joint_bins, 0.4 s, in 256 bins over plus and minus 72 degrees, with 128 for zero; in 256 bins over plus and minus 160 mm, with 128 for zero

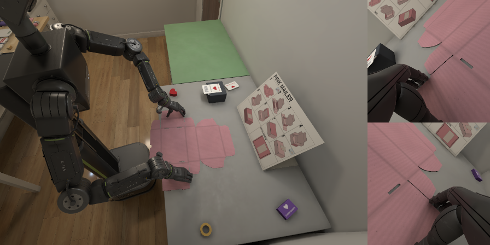R joints -18 42 4 106 27 -55 26, 403 -404 14, -6 1 -100, 97 -22 -6, 81, tips 13 -10 103, 17 90 104, 3 91 105, -10 90 102, -24 88 86. L joints 64 13 -107 86 26 -60 86, 487 -38 14, -4 1 -100, -97 22 4, 81, tips 13 10 103, 18 -90 104, 3 -92 105, -11 -90 102, -24 -88 86. Torso joints 841. Base. Camera 365 -659 867, 15 54 -83, 95 -30 -3

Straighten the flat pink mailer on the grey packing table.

127 129 128 129 129 129 126 255 128 128 128 128 128 128 128 127 128 128 128 128 128 128 128 126 130 128 134 125 123 132 255 128 128 128 128 129 129 128 129 128 128 128 128 128 128 128 128 128 128 128
